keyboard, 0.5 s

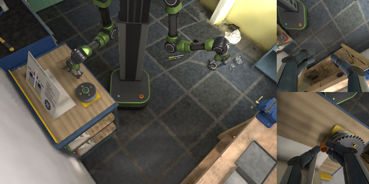R -374 1170 703, -1 99 -16, 96 -3 -28, 12, tips 0 -14 145, 12 15 146, -12 14 146. L 628 1047 752, 0 100 0, 100 0 -2, 40, tips 0 29 145, 12 -28 147, -12 -28 146. Base. Camera 2176, 6 89 45, 100 -7 0

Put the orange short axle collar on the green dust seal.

R> d53 f3 s72 e2 x12
